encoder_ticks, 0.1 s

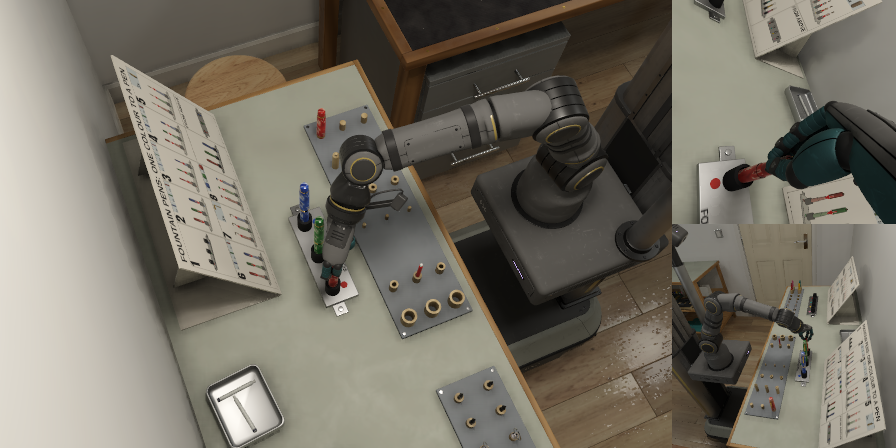R joints -8 20 -17 83 41 58 -67, 555 46 965, 0 0 -100, 72 70 0, 0, tips 14 35 103, 17 44 104, 4 49 106. Torso joints 436. Base. Camera 776 476 2148, -19 -39 -90, -92 38 3
1954,2281,1853,2997,2510,2710,1284,0,14,35,103,17,44,104,4,49,106,436,0,0,2048

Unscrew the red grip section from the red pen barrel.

2008,2340,1883,2911,2538,2825,1152,0,10,45,99,17,39,102,4,40,102,436,0,0,2048
